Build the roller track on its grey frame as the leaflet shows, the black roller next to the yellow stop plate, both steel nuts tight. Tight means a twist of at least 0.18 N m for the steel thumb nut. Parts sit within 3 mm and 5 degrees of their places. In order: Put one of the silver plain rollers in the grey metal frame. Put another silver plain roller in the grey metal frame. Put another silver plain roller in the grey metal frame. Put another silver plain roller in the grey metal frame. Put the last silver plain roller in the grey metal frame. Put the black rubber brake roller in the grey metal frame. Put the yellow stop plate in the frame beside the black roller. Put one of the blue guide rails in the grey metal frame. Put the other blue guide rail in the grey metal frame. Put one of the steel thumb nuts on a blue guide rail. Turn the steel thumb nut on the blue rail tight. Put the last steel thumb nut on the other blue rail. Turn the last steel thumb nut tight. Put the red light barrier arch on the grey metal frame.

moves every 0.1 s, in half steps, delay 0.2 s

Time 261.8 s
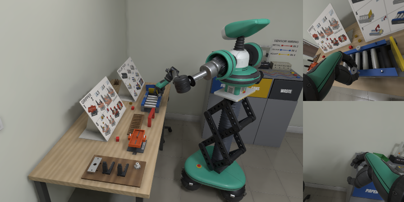C527 R659659769465579550535461585036t515521624i524573625m506573625r490540566l479539560e736663684 L522686631500600500596500527018t515470624i523438625m507436625r490457556l478458551e551628553

hold
L502500501
L502502504
L502506504
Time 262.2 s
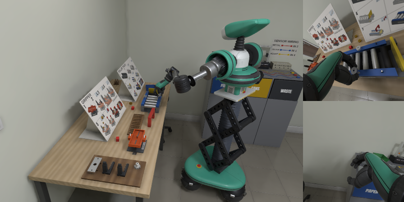C527 R659659769465579550535461585036t515521624i524573625m506573625r490540566l479539560e736663684 L522686631500600500596500527018t515470624i523438625m507436625r490457556l478458551e551628553

L502508504
L503510502
L502510501
L502510501
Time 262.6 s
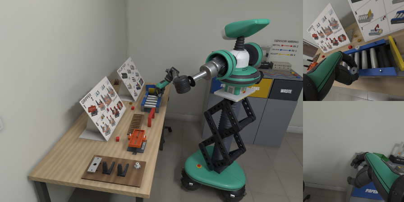C527 R659659769465579550535461585036t515521624i524573625m506573625r490540566l479539560e736663684 L522687632500600500596500527018t515470624i523438625m507436625r490457556l478458551e551629553

L500508500
L500506500
Li500505499
hold
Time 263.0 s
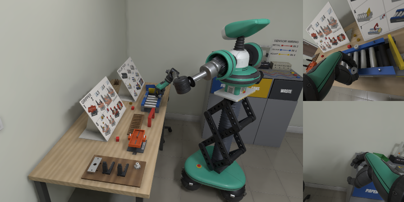C527 R659659769465579550535461585036t515521624i524573625m506573625r490540566l479539560e736663684 L522689632500600501596500527018t515470624i523438625m507436625r490457556l478458551e551630554

hold
hold
L500494500
L500490500
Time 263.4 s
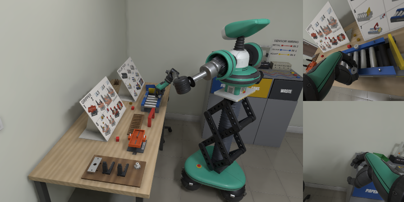C527 R659659769465579550535461585036t515521624i524573625m506573625r490540566l479539560e736663684 L522689632500600500596500527018t515470624i524438625m507436625r490457556l478458551e551630554

L500488500
L500490500
L500492500
hold
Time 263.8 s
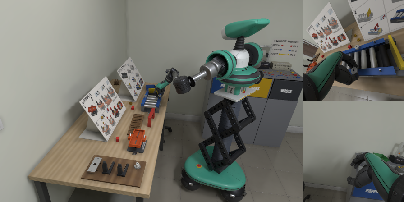C527 R659659769465579550535461585036t515521624i524573625m506573625r490540566l479539560e736663684 L522688632500600500596500527018t515470624i524438625m507436625r490457556l478458551e551629553

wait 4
L502502501
L502504501
L500504500503500499500
L500502500
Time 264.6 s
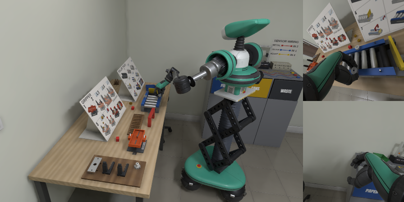C527 R659659769465579550535461585036t515521624i524573625m506573625r490540566l479539560e736663684 L522687632500600501596500527018t515470624i524438625m507436625r490457556l478458551e551630554

hold
L500502500
hold
hold
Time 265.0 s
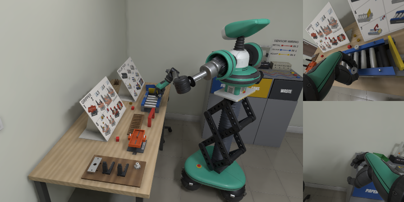C527 R659659769465579550535461585036t515521624i524573625m506573625r490540566l479539560e736663684 L522688632500600502596499527018t515470624i524438625m507436625r490457556l478458551e551629553

hold
L501500498
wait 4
L502500501
hold
hold
hold
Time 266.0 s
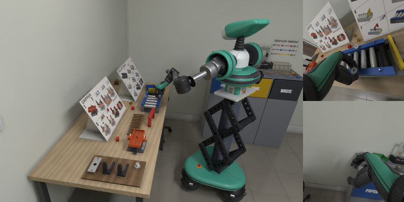C527 R659659769465579550535461585036t515521624i524573625m506573625r490540566l479539560e736663684 L523688632500600502596499527018t515470624i524438625m507436625r490457556l478458551e551629553

hold
L498500499t503488497i499505498m499506498
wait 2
L500500500
hold
